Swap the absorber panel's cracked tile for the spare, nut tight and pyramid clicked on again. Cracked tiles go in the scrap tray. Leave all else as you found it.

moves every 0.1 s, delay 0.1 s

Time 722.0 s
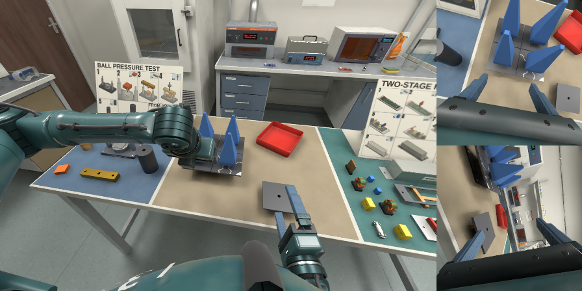C542 R540600312501505600500400505110e606599218 L487593340508585552598501482088e406548313

L528521501510500498500
L528521500510500498500
L525519500509500498500
L521516500508500499497
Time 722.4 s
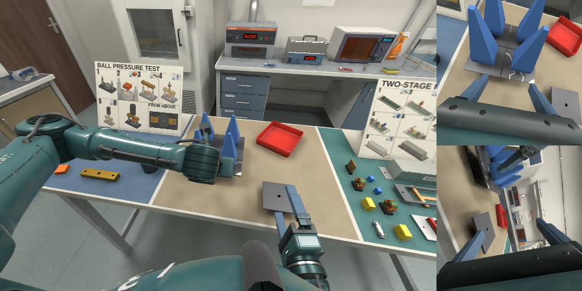C542 R540600312501505600500400505110e606599218 L499602340511576564598501482085e418555317

L516513500506500499500
L511509500504500499500
L505504500
hold
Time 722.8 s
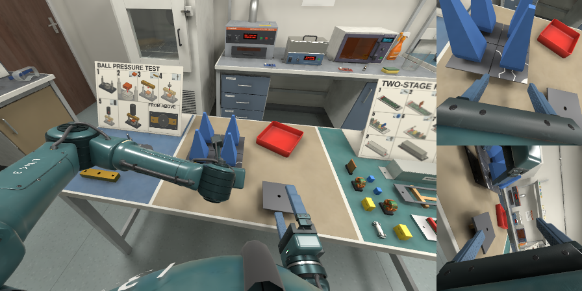C542 R540600312501505600500400505110e606599218 L505607340511570570598501483082e426561318

hold
L501500503
L501500506
L502501510e499494502
L502501513e499494502
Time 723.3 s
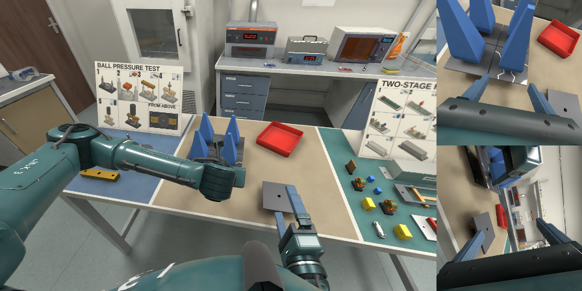C542 R541600312501505600500400505110e606599218 L506607342512570570598501482082e426561318

L502500516
L503501518
L503501520
L504500519
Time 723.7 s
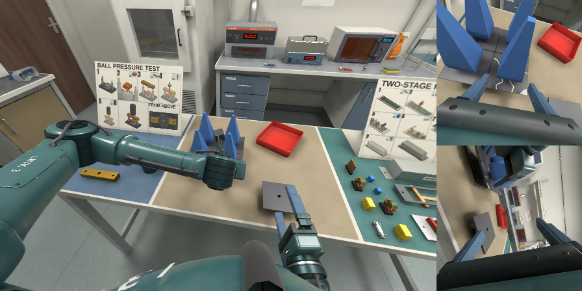C542 R540600312501505600500400505110e606599218 L507608349511570570598502483082e426559319

L503500516
L502501514
L502501511
L502500507
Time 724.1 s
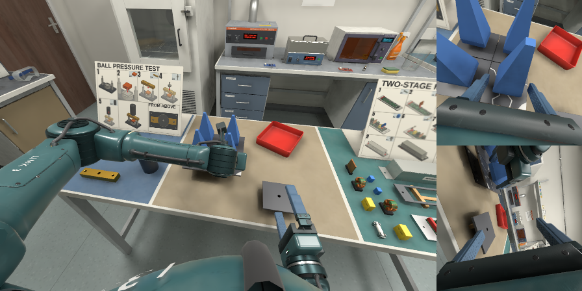C542 R540600312501505600500400505110e606599218 L508608356511570570598502483082e427559319

L500500504
hold
hold
hold
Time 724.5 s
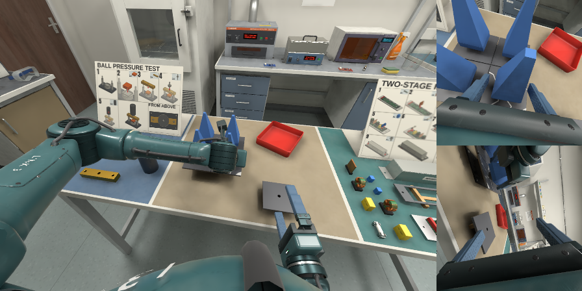C542 R540600312501505600500400505110e606599218 L508608358511570570598501482082e427559319

L500500500500501500494
hold
L500500500500500500494
hold
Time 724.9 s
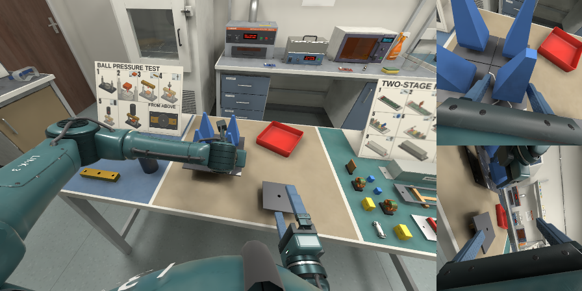C542 R540600312501505600500400505110e606599218 L508608358512570570598501482076e427559319

L501500500500500500494
hold
L500500500500500500494
hold
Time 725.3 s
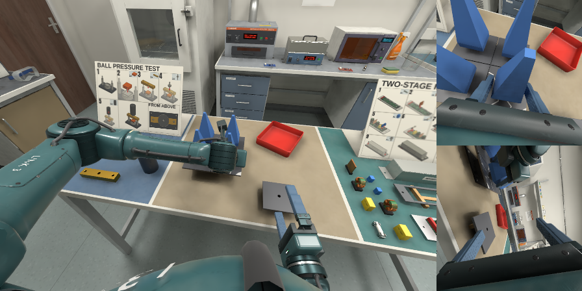C542 R540600312501505600500400505110e606599218 L509608358512570570598501482064e427559319

L500500500500500500494
hold
L501500499500500500494
hold
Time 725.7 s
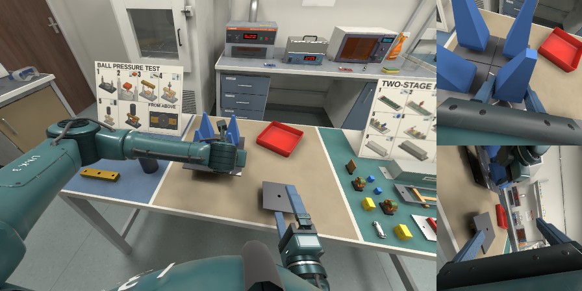C542 R541601310501505600500400505110e606600217 L509609357512570570598502482055e428560318

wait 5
L501499500
hold
L501498500
hold
L501497499
L501496499
L500497499
L500498500
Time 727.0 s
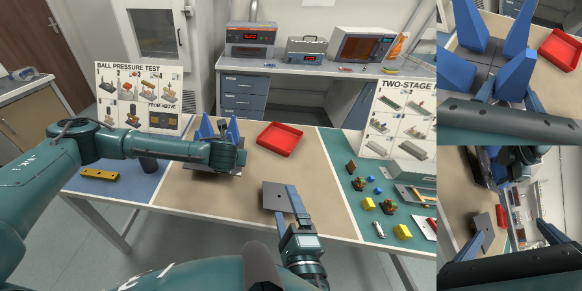C542 R541601310501505600500400505110e606600217 L509608356512570570598502482055e428560318

L500497500e500495501
L500497500
L501498500
L501498500
